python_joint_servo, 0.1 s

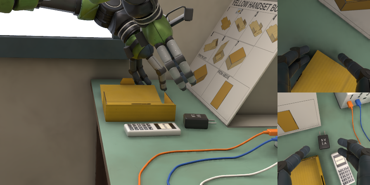R joints -26 -5 100 14 -51 110, 524 -49 103, 51 -21 -83, -22 -97 11, 58, tips 0 -38 145, 12 37 146, -12 37 146. L joints 7 -10 91 47 -51 82, 512 215 27, 42 9 -91, 46 -88 12, 60, tips 0 39 146, 12 -38 147, -12 -38 146. Torso joints 743. Base. Camera 281 -893 293, 16 95 -25, 99 -16 4
right.servo_j([-0.446, -0.096, 1.744, 0.247, -0.894, 1.915])
right.gripper.move(0.058)
right.move_thumb(0.000, -0.038, 0.145)
right.move_index(0.012, 0.037, 0.146)
right.move_middle(-0.012, 0.037, 0.146)
left.servo_j([0.120, -0.168, 1.590, 0.824, -0.886, 1.433])
left.gripper.move(0.060)
left.move_thumb(0.000, 0.039, 0.146)
left.move_index(0.012, -0.038, 0.147)
left.move_middle(-0.012, -0.038, 0.146)
torso.move(0.743)
base.move(0.000, 0.000, 0.000)

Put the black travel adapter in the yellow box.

right.servo_j([-0.438, -0.090, 1.706, 0.261, -0.866, 1.894])
right.gripper.move(0.059)
right.move_index(0.012, 0.038, 0.146)
right.move_middle(-0.012, 0.038, 0.146)
left.move_middle(-0.012, -0.038, 0.147)
